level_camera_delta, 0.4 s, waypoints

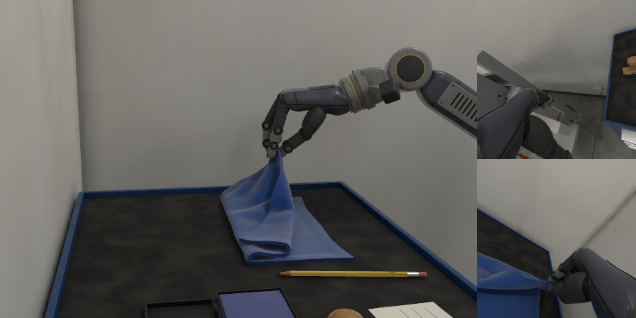R 61 211 949, -48 88 3, -88 -48 5, 0, tips 14 41 125, 22 51 126, 3 51 127, -13 47 122, -28 49 110. L 372 87 380, 0 100 0, 57 0 82, 96, tips 15 12 123, 21 -106 124, 4 -106 125, -13 -107 122, -28 -104 102. Camera 301, 0 23 97, 100 -1 0

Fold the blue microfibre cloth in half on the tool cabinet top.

R512516504500490513500t508545472i496472485m503484491r500500500l500500500 L500500500500500500500
